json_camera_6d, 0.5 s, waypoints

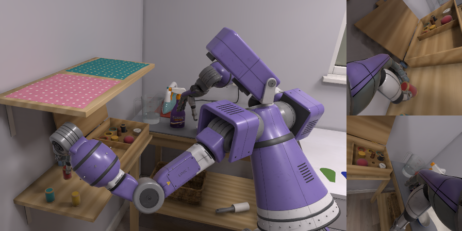R 62 -9 1275, -6 92 40, -58 -35 73, 96, tips 15 -12 123, 21 106 124, 4 106 125, -13 107 122. L -367 179 985, -19 87 46, 39 50 -77, 21, tips 15 -27 124, 23 -63 125, 6 -65 125, -10 -41 58. Base. Camera 676, 6 -92 -40
{"right": {"position": [0.062, -0.009, 1.275], "rotation": [-0.810, 0.188, -0.556, -0.584, -0.353, 0.731], "gripper": 0.096, "thumb": [0.015, -0.012, 0.123], "index": [0.021, 0.106, 0.124], "middle": [0.004, 0.106, 0.125], "ring": [-0.013, 0.107, 0.122]}, "left": {"position": [-0.367, 0.179, 0.985], "rotation": [0.900, -0.036, 0.435, 0.394, 0.496, -0.773], "gripper": 0.021, "thumb": [0.015, -0.027, 0.124], "index": [0.023, -0.063, 0.125], "middle": [0.006, -0.065, 0.125], "ring": [-0.010, -0.041, 0.058]}, "base": [0.000, 0.000, 0.000]}

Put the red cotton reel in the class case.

{"right": {"position": [0.062, -0.009, 1.275], "rotation": [-0.810, 0.188, -0.556, -0.584, -0.352, 0.731], "gripper": 0.096, "thumb": [0.015, -0.012, 0.123], "index": [0.021, 0.106, 0.124], "middle": [0.004, 0.106, 0.125], "ring": [-0.013, 0.107, 0.122]}, "left": {"position": [-0.347, 0.128, 1.055], "rotation": [0.938, 0.003, 0.345, 0.278, 0.587, -0.760], "gripper": 0.007, "thumb": [0.016, -0.037, 0.122], "index": [0.023, -0.059, 0.124], "middle": [0.006, -0.061, 0.124], "ring": [-0.010, -0.042, 0.056]}, "base": [0.000, 0.000, 0.000]}
